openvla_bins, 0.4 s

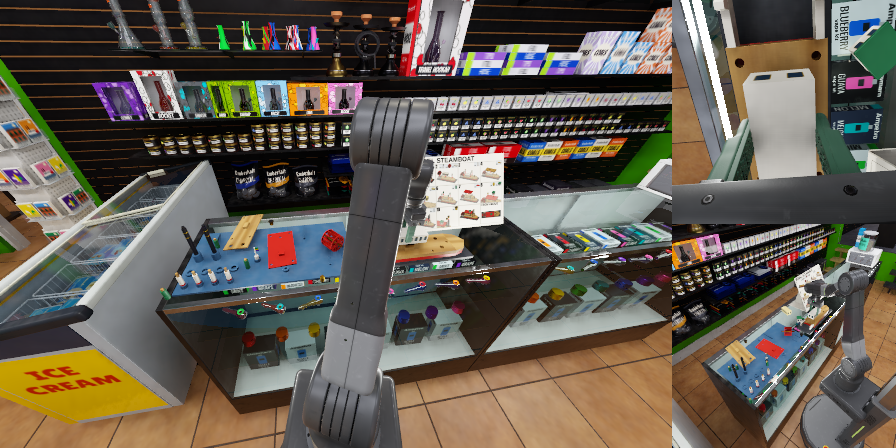R 239 34 773, 0 81 59, -15 -58 80, 47. Head 4 36. Camera 579, 0 -81 -59

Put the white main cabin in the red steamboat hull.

134 134 132 128 128 129 86 128 128
